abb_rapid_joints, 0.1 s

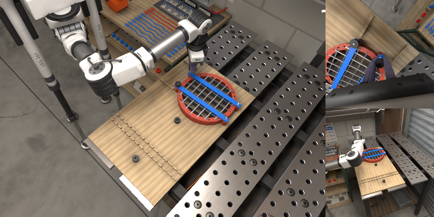R joints 11 102 -80 100 -77 98 -148, 621 322 86, 1 0 -100, -86 51 -1, 23. Torso joints 639. Base. Camera 1077 -176 859, -41 32 -85, 60 80 1
MoveAbsJ [11.1,102.1,-79.5,99.9,-76.6,98.2,-148.5], vmax, fine, tool0;
g_MoveTo 23.0;
Set_torso [638.9];
Set_base [0.0,0.0,0.0];

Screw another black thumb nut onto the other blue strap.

MoveAbsJ [11.1,102.0,-79.6,100.3,-76.7,98.0,-148.1], vmax, fine, tool0;
g_MoveTo 0.0;
